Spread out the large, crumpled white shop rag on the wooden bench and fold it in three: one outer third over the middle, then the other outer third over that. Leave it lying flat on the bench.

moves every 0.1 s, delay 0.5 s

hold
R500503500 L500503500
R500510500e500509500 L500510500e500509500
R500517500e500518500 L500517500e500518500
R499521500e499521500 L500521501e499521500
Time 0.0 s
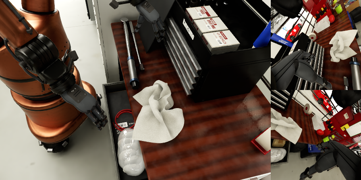C553 R469629324500600500584501446081t513490603i518589604m503590605r489590602e397534367 L514619404500600499415501553081t513510603i518411604m503411605r489410602e442528453

R500518500e499520500 L500518500e499520501
R500513500e499516501 L499514500e499516501
R500506501
hold
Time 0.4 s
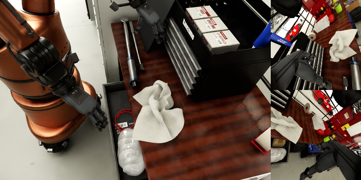C553 R469634324499600500584501446081t513490603i518589604m503590605r489590602e397538367 L514624404500600499415500553081t513510603i518411604m503411605r489410602e442532452

hold
hold
hold
hold
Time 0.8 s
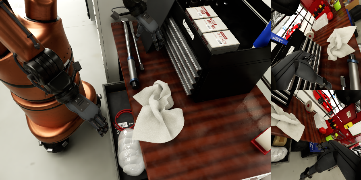C553 R469640324499600500584501446081t513490603i518589604m503590605r489590602e397545367 L514630404500600499415501553081t513510603i518411604m503411605r489410602e442538453

Li499500500m500507500r500502500
Li497500500m500525495r500521501
Li496500500m501544478r501546487
Li496500500m502542461r502549465
Lm501525465r502532455
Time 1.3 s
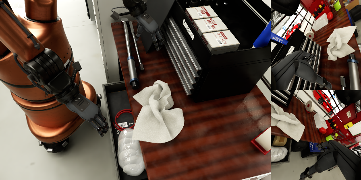C553 R469640324499600500584501446081t513490603i518589604m503590605r489590602e397544367 L514630404500600499415501553081t513510603i518411604m503411605r489410602e442538453

Lm500508483
Lm500502494
Lm500500497r500500496
hold
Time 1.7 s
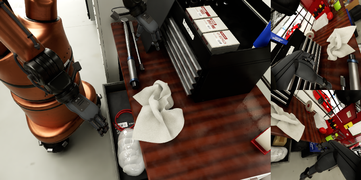C553 R469640324499600500584501446081t513490603i518589604m503590605r489590602e397544367 L514630404500600499415501553064t513510603i514411604m504455583r490456588e442538453

Ri499500500m500493500r500498500
Ri497500500m500474495r500479500
Ri496500500m501456478r501454487
Ri496500500m502458461r502451465
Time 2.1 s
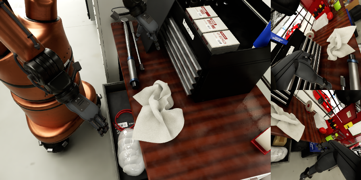C553 R469640324499600500584501446081t513490603i518589604m503590605r489590602e397544367 L514630404500600499415501553061t513511603i513411604m505463563r492467556e442538453

Rm501476465r502469455
Rr501491470
Rm500498493r501499487
Rr500500496
Rm500500499
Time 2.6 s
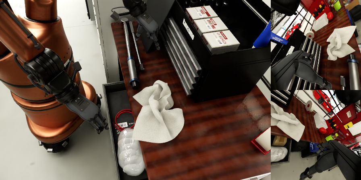C553 R469640324499600500584501446068t513490603i514589604m504552591r490553596e397544367 L514630404500600499415501553061t513511603i513411604m505463563r492467556e442538453

hold
Le498500496
hold
Rt500504501i500493501 Lt500496501i500507501e496500494
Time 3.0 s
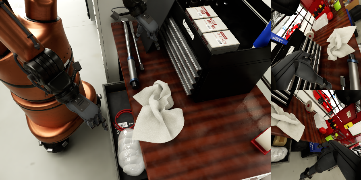C553 R469640324499600500584501446061t513489603i513589604m505537563r492534557e397544367 L514630404500600499415501553061t513511603i513411604m505463563r492467556e442538453

R501502500499500498500t500512501i500484501 L499501499500499499500t500488501i500509501
R502504500498499495500t500513501i500485501 L496503496499498497500t500492501i500508501
R504510500496499492500t500512500i500487500 L493507493499496495500t500495500i500506500
R507514501494498488500t500511500i500494500 L490510491499494494500i500502500
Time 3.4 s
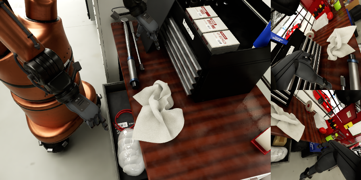C553 R469640324499600500584501446061t513490603i513588604m505537563r491534556e397544367 L514630404500600499415501553060t513510603i513412604m505463563r492467556e442538452

R508517501492498486500t500506500i500495500 L488512489498493493500t500491501i500509501m500500499r500500499
R508517500492498485500t500505500i500496500 L488513488498492492500t500497500i500501500
R509518501492498485500t500503500i500497500 L488513489498492491500t500494500i500507500
R509519500493498485500t500503500 L488512488498492491500t500502500i500497500
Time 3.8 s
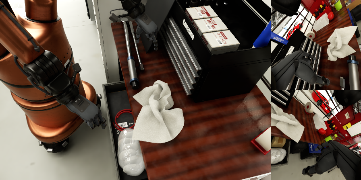C553 R471643324509600496584490447036t513504605i513570605m505537563r491534556e397545366 L512632402505600498413505550045t513501605i513423605m505463563r492467556e439538447

R509518501493498484500i500496500 L488512488498492492500t500502500m500500501r500500501
R509518501492498484500t501509499i501489499m500500498r500500498 L488513488498493492500
R509518501492498485500t500501500i500501500m501500500r500499500 L488513488498493491500
R509519501492498485500 L488513488498492491500
